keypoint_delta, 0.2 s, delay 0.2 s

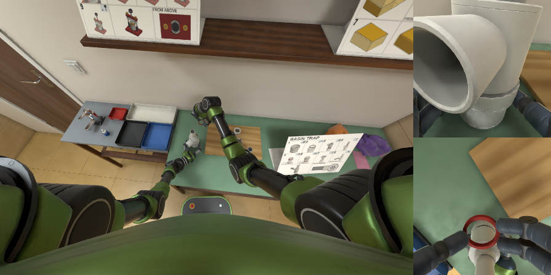R -33 786 516, 1 100 0, 83 -1 -56, 28, tips 0 -22 129, 12 22 131, -12 22 131. L -89 937 438, 24 24 94, 97 0 -24, 53, tips 0 37 145, 12 -36 147, -12 -32 146. Base. Camera 1764, 0 89 46, 100 0 0

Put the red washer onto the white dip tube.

R446483429509501487490501511t500504498i500496499m500497499 L500500500486500503515500496t500475494i500521495m500521494 B500500500
